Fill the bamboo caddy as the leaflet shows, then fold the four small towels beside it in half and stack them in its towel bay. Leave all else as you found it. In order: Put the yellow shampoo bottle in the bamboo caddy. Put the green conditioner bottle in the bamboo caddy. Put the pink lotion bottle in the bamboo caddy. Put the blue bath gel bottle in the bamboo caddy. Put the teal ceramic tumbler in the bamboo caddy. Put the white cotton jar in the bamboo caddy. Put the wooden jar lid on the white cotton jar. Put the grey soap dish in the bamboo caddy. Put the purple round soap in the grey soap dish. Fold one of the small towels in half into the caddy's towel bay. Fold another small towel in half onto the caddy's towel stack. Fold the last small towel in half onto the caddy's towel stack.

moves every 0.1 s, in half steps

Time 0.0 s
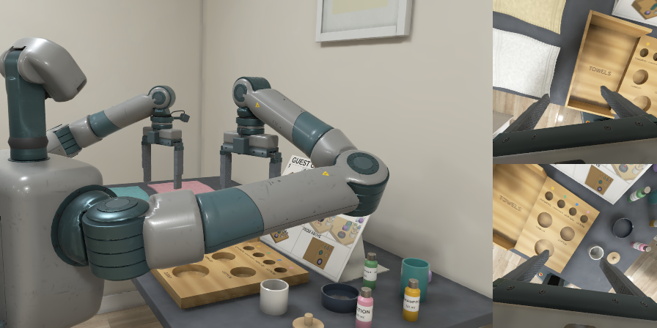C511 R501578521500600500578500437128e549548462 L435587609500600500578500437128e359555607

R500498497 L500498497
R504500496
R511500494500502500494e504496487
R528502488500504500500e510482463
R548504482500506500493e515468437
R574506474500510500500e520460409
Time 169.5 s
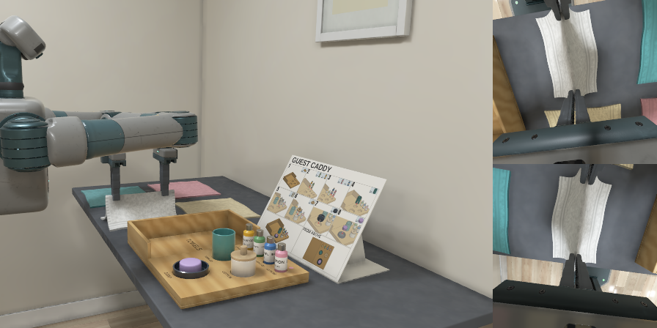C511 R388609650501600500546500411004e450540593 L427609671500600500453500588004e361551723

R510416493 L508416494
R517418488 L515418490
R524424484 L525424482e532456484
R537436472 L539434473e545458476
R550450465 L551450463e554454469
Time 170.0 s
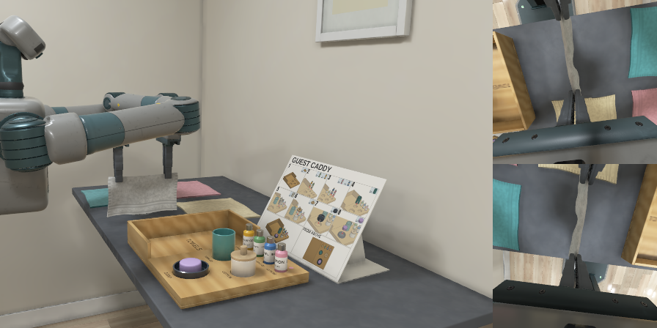C511 R392593648501600500546500411004e452530589 L431593669500600500453500588004e367542720

R560468457 L560468457e556450465
R567482453 L567480453
R569492450 L568490451
R569496450 L568494451
R568498451 L568496451500500497500
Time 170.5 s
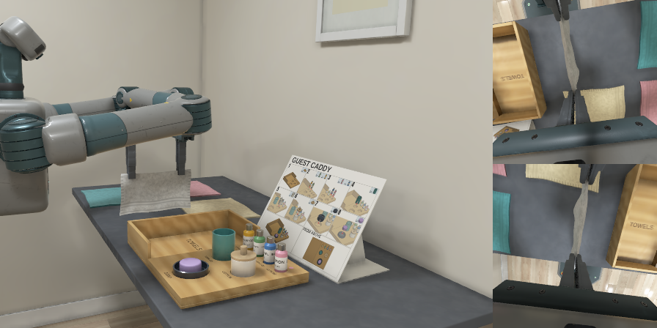C511 R406589639500600500546500411004e462529577 L444589660499600500453500588004e380535712

R565498452 L567498450
R558498456 L560498455
R550498462 L550498462
R535498472 L536498474
R522498482500500500500 L522500482
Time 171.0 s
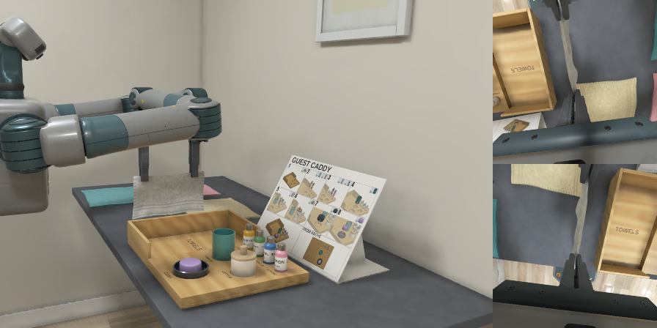C511 R417589632500600500546500411004e468530565 L456589652500600500453500588004e390535703

R511498491 L511498491
hold
L500498497
hold
hold
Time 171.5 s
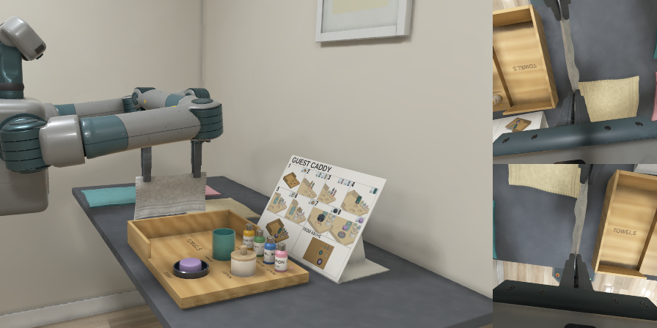C511 R419589630500600500546500411004e469530563 L458589651500600500453500588004e391535702

hold
hold
hold
hold
hold
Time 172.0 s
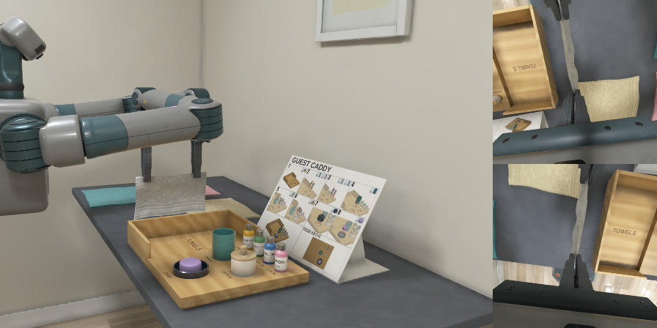C511 R419589630500600500546500411004e469530563 L458589651500600500453500588004e391535702

hold
hold
hold
hold
hold
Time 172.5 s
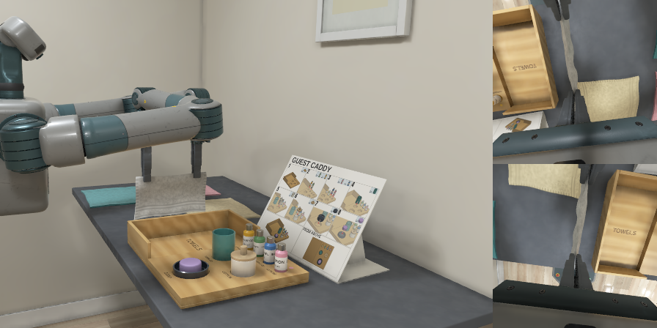C511 R419589630500600500546500411004e469530563 L458589651500600500453500588004e391535702

hold
hold
hold
hold
R498500496 L500498497
R501500493 L501498493
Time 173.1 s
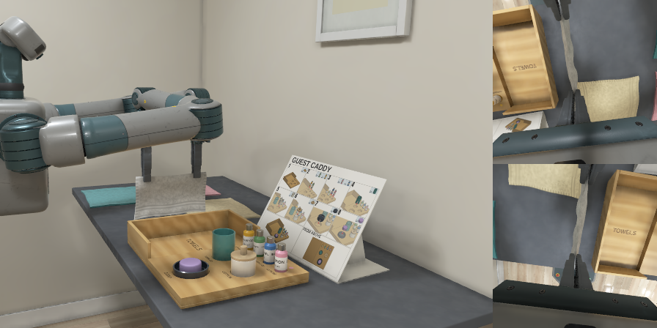C511 R419589630500600500546500411004e469530563 L458589651500600500453500588004e391535702

R504502487 L504500487
R509502479 L509502479
R513504469 L515506467e522496477
R521508454 L521508454e533498465
R527510443 L527510443
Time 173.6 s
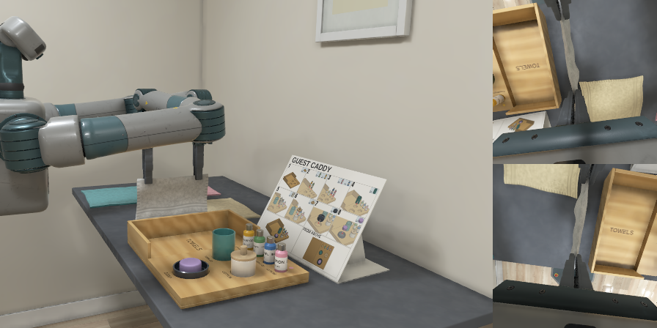C511 R421590626500600500546500411004e471531558 L460590646500600500453500588004e394534698

R531512436 L531512436
R532512434499500501500 L532512434
R532514434 L532512434
R532514434 L532514434
R531518436e519512422 L531518436500500500500
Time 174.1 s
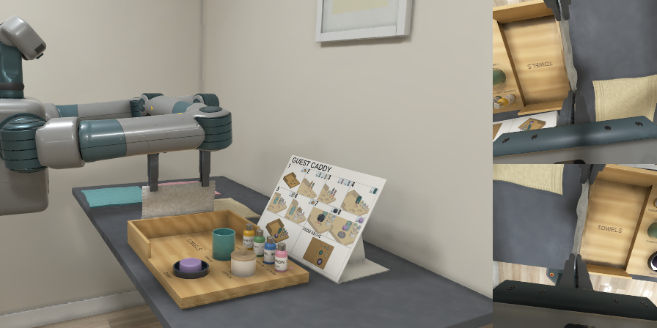C511 R428593613500600500546500411004e476534544 L467593633500600500453500588004e403536688

R529520437500500500500e515516426 L531522436
R528528441501500501500 L530528440504500501500
R527534443506500503500 L527534443506500503500
R525542447507500504500 L524540448509500503500
R524544448507500504500 L523544450509500503500
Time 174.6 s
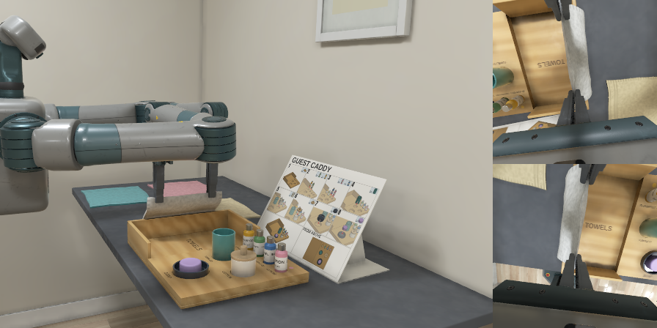C511 R434600600498600503546503411004e479540527 L473600621498600503453497588004e411539675

R523546453507500504500 L523546453509500503500
R521548454507500504500 L521548454509500503500
R520550456510500504500 L520550456509500503500
R520552458510500504500 L520550458510500504500e528522427
R519554460510500504500 L519552460510500504500e528520424
